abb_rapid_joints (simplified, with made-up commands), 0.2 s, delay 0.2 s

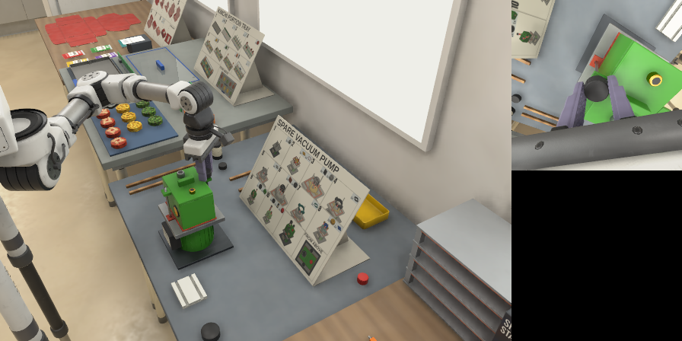R joints -60 89 79 125 85 99 162, 632 -15 229, 0 -1 -100, -74 -67 0, 29. Torso joints 690. Base. Camera 312 -936 953, 36 71 -60, 88 -48 -3
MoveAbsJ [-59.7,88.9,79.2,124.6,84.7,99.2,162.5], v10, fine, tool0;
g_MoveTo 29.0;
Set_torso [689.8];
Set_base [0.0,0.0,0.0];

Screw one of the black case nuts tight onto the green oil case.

MoveAbsJ [-59.7,89.0,78.9,124.8,84.4,99.3,162.5], v10, fine, tool0;
g_MoveTo 44.4;
Set_base [0.0,0.1,0.0];
